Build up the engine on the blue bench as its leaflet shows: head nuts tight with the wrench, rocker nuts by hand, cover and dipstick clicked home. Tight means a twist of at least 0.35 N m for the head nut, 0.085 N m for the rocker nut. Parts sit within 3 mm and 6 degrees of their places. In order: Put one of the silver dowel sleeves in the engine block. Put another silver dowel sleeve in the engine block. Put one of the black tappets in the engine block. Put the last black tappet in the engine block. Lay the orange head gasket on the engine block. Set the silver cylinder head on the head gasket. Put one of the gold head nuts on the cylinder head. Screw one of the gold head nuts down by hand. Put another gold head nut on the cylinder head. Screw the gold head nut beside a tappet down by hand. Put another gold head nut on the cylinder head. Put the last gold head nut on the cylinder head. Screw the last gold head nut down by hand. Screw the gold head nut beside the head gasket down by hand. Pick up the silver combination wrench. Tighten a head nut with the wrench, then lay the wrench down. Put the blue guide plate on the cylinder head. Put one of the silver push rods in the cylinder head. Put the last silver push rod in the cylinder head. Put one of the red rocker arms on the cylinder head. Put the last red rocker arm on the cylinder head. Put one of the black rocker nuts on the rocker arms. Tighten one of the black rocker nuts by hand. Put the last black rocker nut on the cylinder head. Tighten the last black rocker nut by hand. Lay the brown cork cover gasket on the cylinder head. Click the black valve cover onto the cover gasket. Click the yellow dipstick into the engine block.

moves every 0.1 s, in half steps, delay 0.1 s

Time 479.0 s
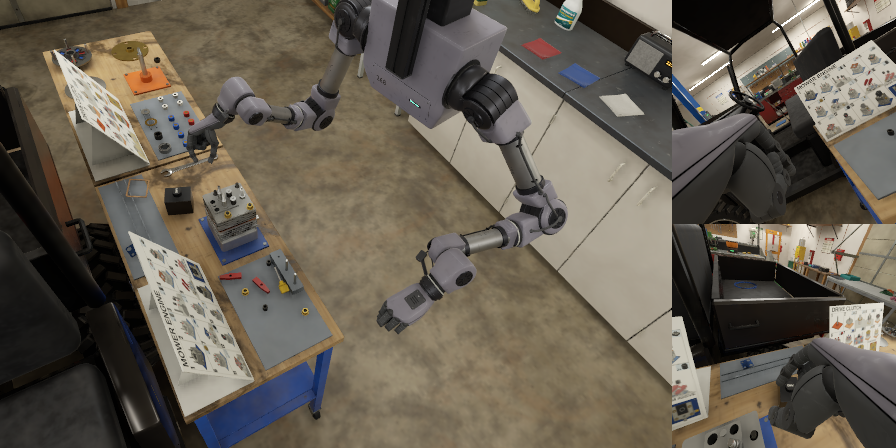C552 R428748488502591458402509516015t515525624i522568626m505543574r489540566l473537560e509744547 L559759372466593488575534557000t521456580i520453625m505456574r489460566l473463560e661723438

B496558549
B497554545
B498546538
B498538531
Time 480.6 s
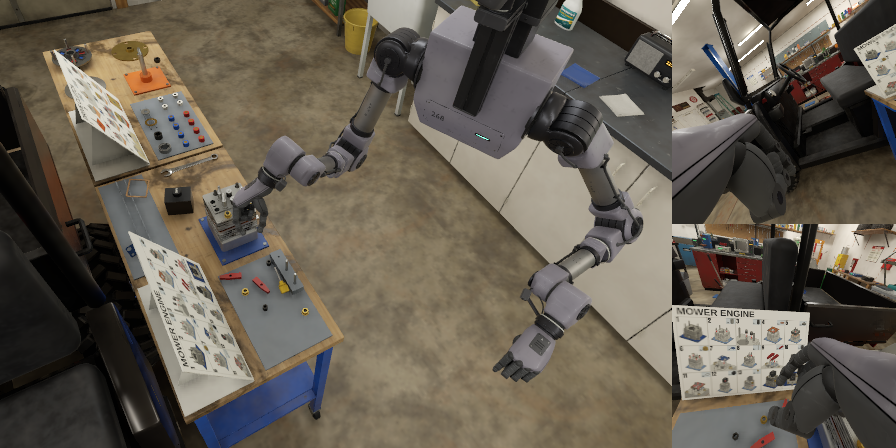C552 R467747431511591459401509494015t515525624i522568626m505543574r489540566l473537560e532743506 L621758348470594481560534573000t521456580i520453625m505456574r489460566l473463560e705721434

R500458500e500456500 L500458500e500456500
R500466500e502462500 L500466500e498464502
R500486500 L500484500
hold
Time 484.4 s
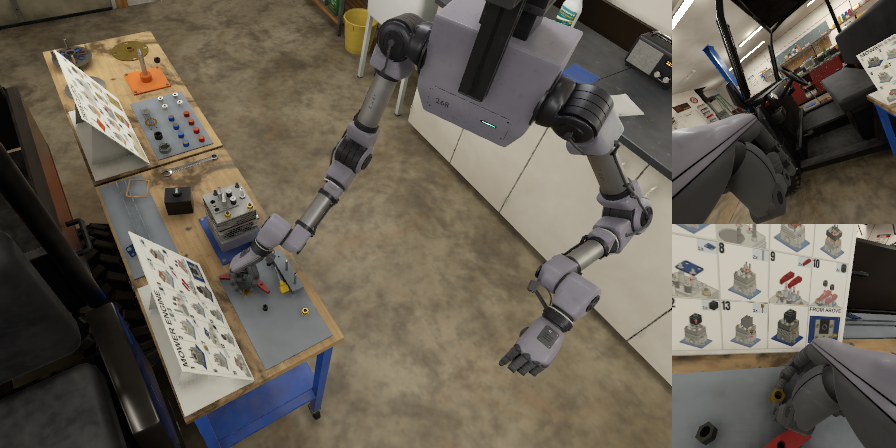C552 R460814424510591460401509495007t515530624i522561625m505544573r489540566l473537559e534732494 L621749348470594481560534573000t521456580i520453625m505456574r489460566l473463560e705712434

Ri501506501
Ri501506501
Ri500506501
R502502502
R503502503t500502500i500502501
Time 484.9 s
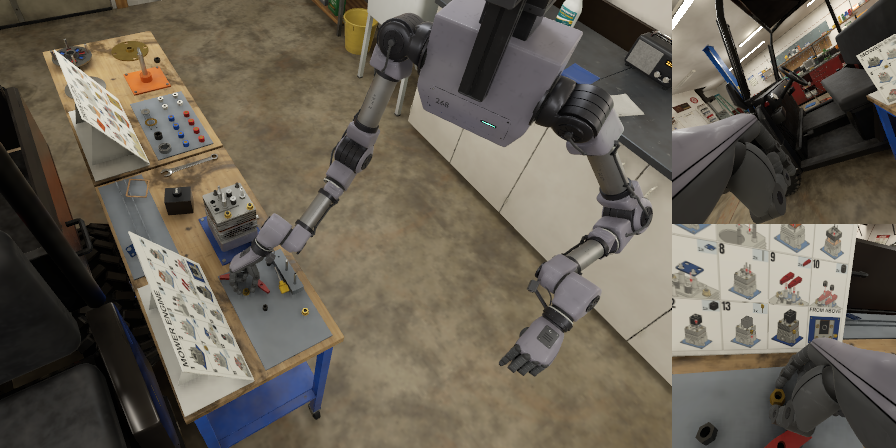C552 R460814424510591460401509495012t515527624i522565625m505544574r489540566l473538560e534732494 L621749348470594481560534573000t521456580i520453625m505456574r489460566l473463560e705712434

Rt501505501i500498501
R500502502i500496500
Rt500505500i499495500
Rt500506500i500494500
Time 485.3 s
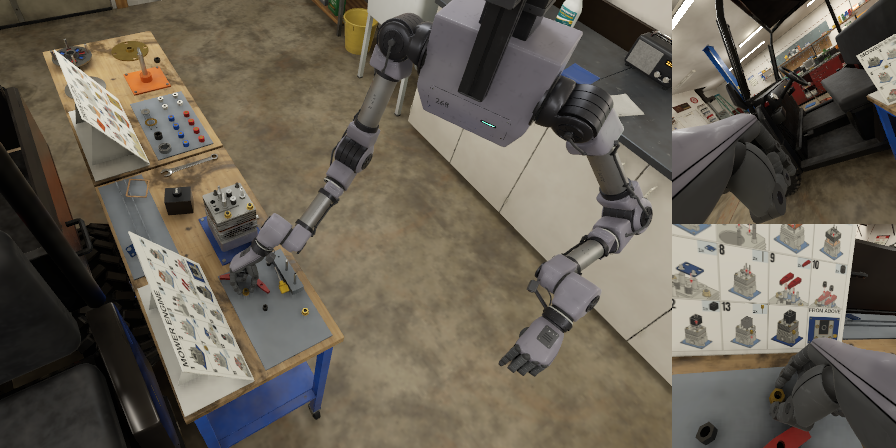C552 R460813424510591460401509495007t515531625i522564626m505544574r489540566l473538560e534733494 L620749348470594481560534573000t521456580i520453625m505456574r489460566l473463560e705712434

Rt500506499i500495500
Rt500502499i500498499
Rt500506498i499494498m500500499r500500499l500500499
Rt501510497i499490496m500500497r500500497l500500497
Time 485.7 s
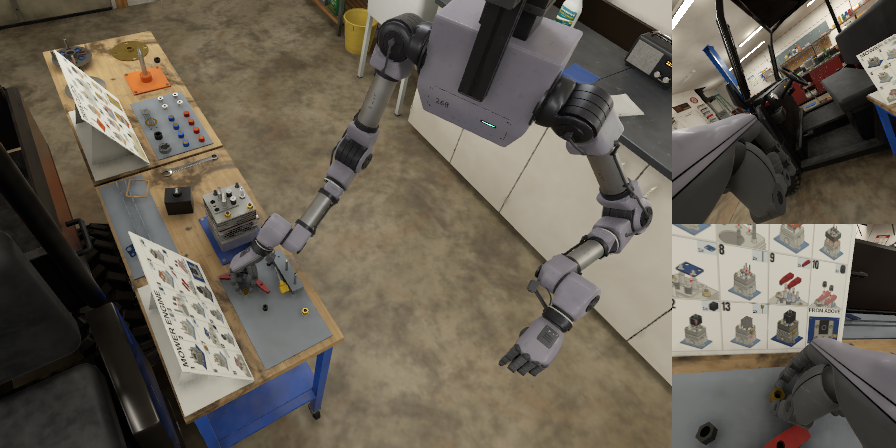C552 R460813424510591460401509495004t515533625i522561626m505544574r489540566l473538560e534733494 L621749348470594481560534573000t521456580i520453625m505456574r489460566l473463560e705712434

Rt501512496i499488496
Rm500500497r500500497
Rt501512496m500500497r500500497l500500498
Rm500500497l500500498
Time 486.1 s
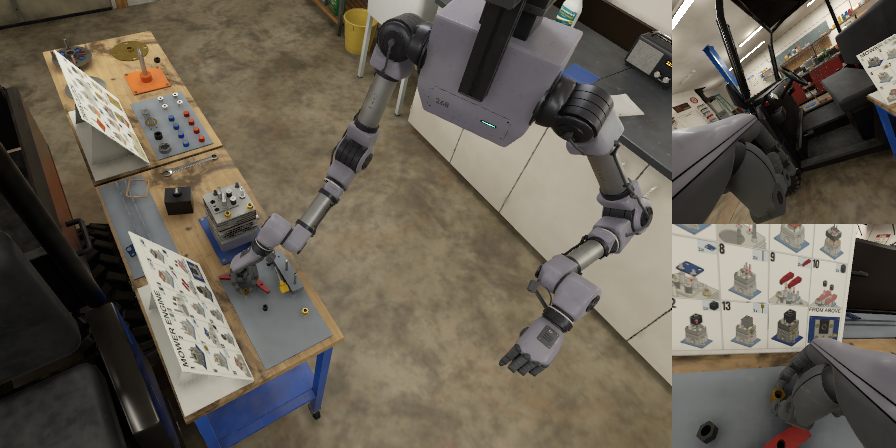C552 R460814424510591460401509495003t515534624i522560625m505544570r489540563l473538557e534733494 L621749348470594481560534573000t521456580i520453625m505456574r489460566l473463560e705712434

Rm500500497r500500497l500500498
Rm500500497r500501497l500500498
R500500502
R500496502i499488496m500500497r500501497l500501498
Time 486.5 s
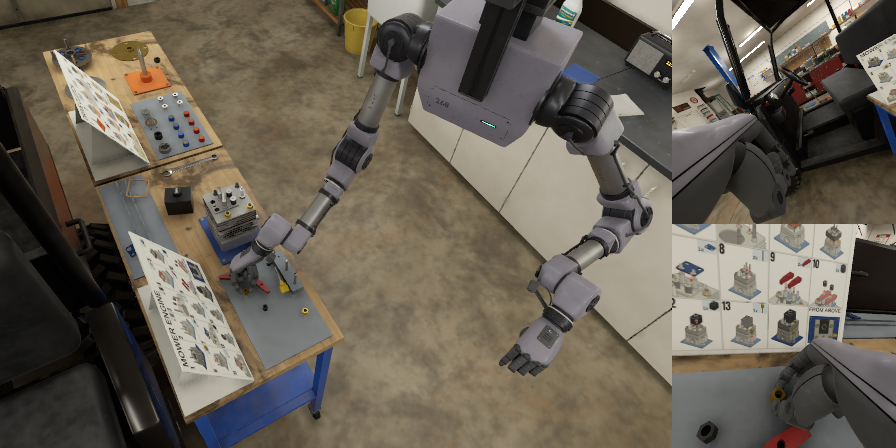C552 R460814424510591460401509495003t515534624i522560625m505544566r488541559l473538554e534733494 L621749348470594481560534573000t521456580i520453625m505456574r489460566l473463560e705712434

R500488502t502509498i499490497m500500497r500501498l500501498
R500474500t503506499i500493498m500501498
R500458500t503505499i500494498m500501500r500501500l500501499
R500440502m500500502r500500502l500501501
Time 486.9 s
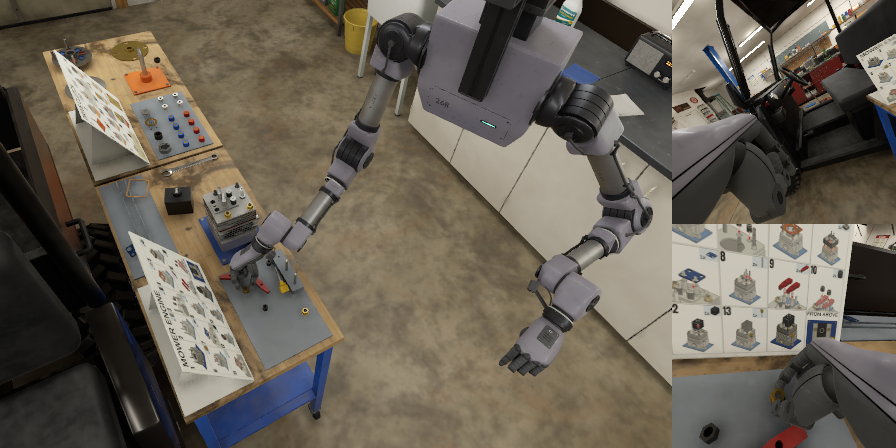C552 R460810424510591460401509495004t514533624i522560626m505545563r488542557l473539552e535733496 L621749348470594481560534573000t521456580i520453625m505456574r489460566l473463560e705712434

R506424507
R516420519m500499502
R525424529t501508498i499493498
R528426537t501509497i499492497m500500499r500500499
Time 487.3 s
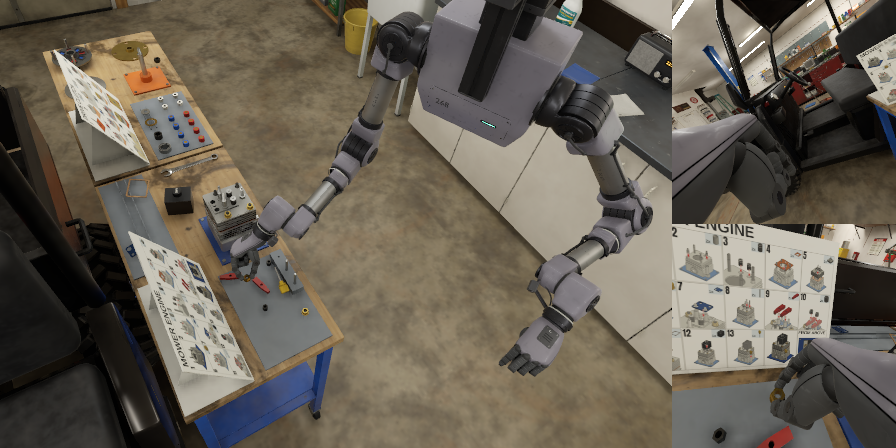C552 R462795427510591460401509495004t515533625i522560626m505544566r488542558l472540553e539735503 L621749348470594481560534573000t521456580i520453625m505456574r489460566l473463560e705712434

R526426537t501510497i499490497r500501498l500500499
R526426537500502498500t502511497i499489496m500501498l500500498
R525430540500506498500t503512497i499488496m500501498
R517440552500516500500l500501499
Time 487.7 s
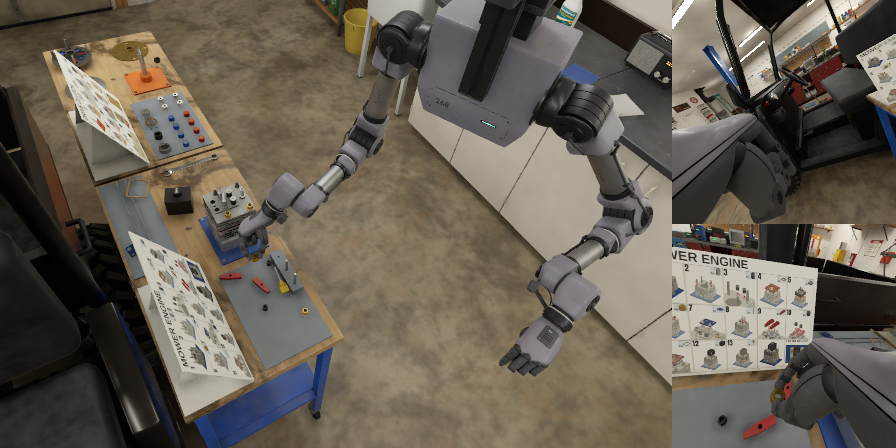C552 R468779435510591459400509496003t514534624i522560625m505545564r488543557l472540552e544736514 L621749348470594481560534573000t521456580i520453625m505456574r489460566l473463560e705712434

R509452561500526500500r500500499
R504462567500534500500
R502464565500534500500
R502464567500536500500
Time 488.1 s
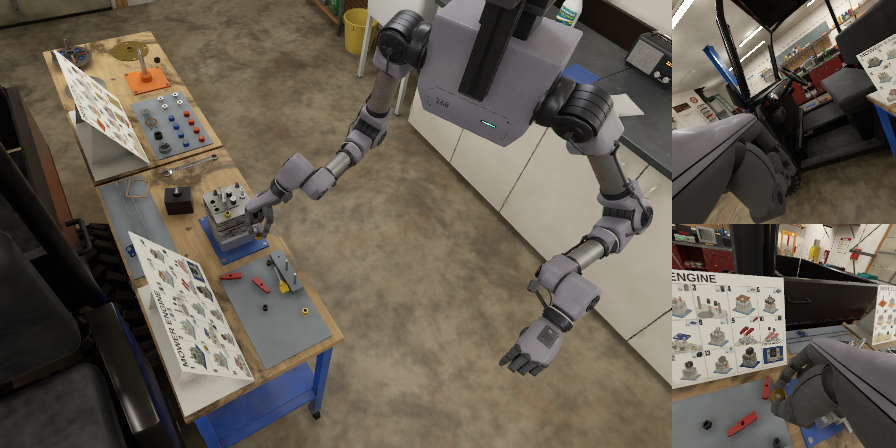C552 R470770447502591458402509515003t515534624i522560626m505545563r488543556l472540551e547735524 L621749348470594481560534573000t521456580i520453625m505456574r489460566l473463560e705712434

R502466567500536500500
R500466566500536500500
R498468568502532500500
R487480574502522500500
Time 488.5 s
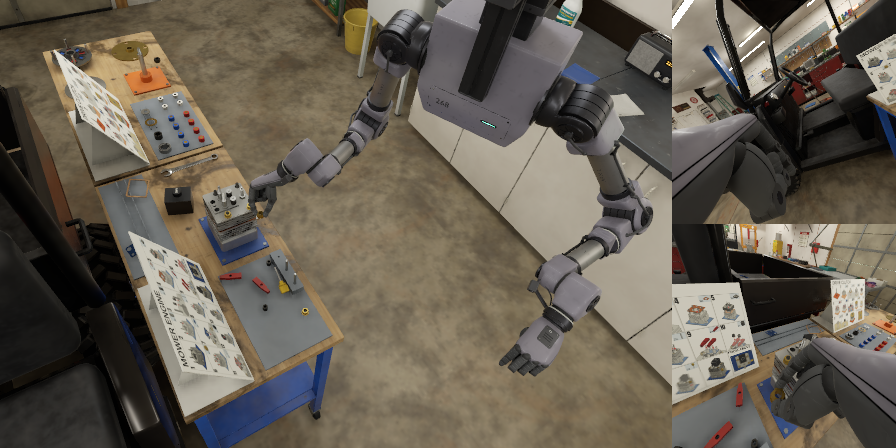C552 R470762461491591458408509539003t515534624i522560626m505545563r488543556l472540551e548733533 L621749348470594481560534573000t521456580i520453625m505456574r489460566l473463560e705712434

R479494582
R473502585500504500500t503510497i499490496
R473504585t502506498i499493498
R471504586t502505498i499494498m500499501r500500502l500499501
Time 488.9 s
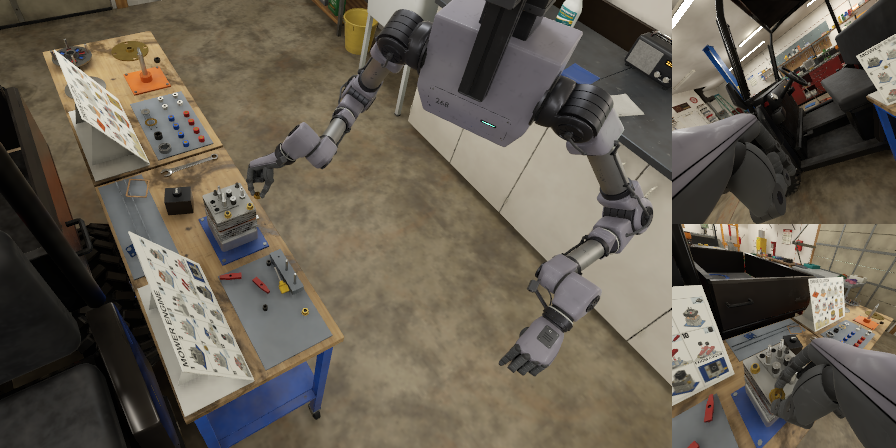C552 R466761478488591459412509546003t515534625i522560625m505545563r488543556l472540551e539724552 L621749348470594481560534573000t521456580i520453625m505456574r489460566l473463560e705712434

R466504581500498500500m500499502r500499502l500499502
R453510567502492500500m500499503r500499503
R439516552502486500500t502506499
R435520532500482498500t502507499i499493498
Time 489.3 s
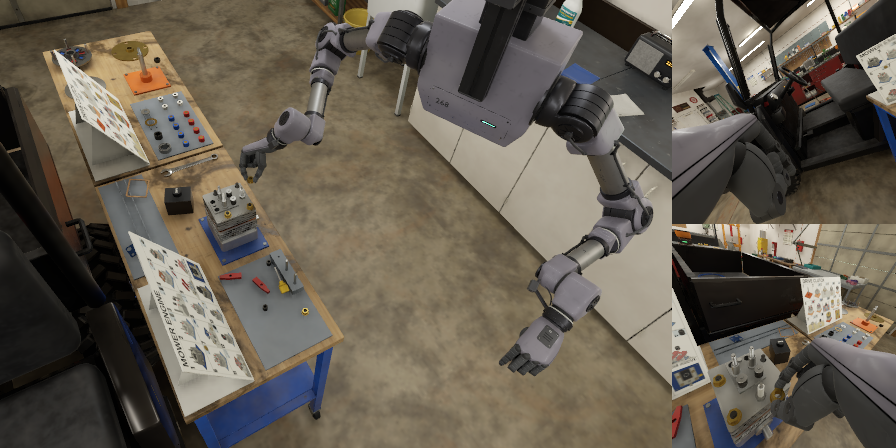C552 R458763493490591460410509543003t515533624i522560625m505544565r488542558l472540553e516695574 L621749348470594481560534573000t521456580i520453625m505456574r489460566l473463560e705712434

R441524523500482498500t502508498i499492497
R460526515500488500500t501510497i499491497m500501498r500501498l500500499
R483528506t501511497i499490497
R498518500500498500500i499489496m500501498r500501498l500501498
